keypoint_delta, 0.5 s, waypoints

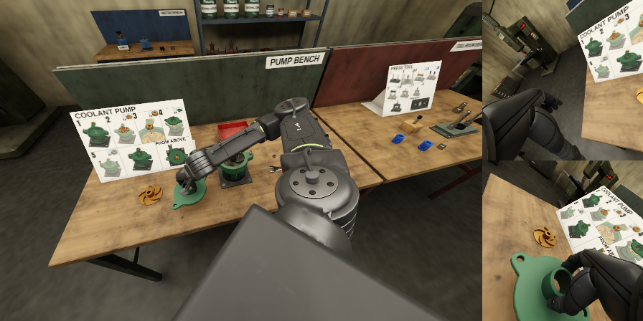R -194 515 334, 2 100 0, -85 1 53, 40, tips 12 13 105, 20 66 105, 5 64 105, -8 36 47, -18 35 43. L -475 293 120, 0 100 0, 83 0 -56, 81, tips 13 10 103, 18 -89 104, 3 -90 105, -11 -90 102, -24 -88 86. Base. Head -56 48. Camera 598, 0 74 67, 100 0 0

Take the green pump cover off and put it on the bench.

R502557500490501512509501487t505543483i497477494m500479492r500499501l500500500 L500500500500500499500500499 B500500500 E501500
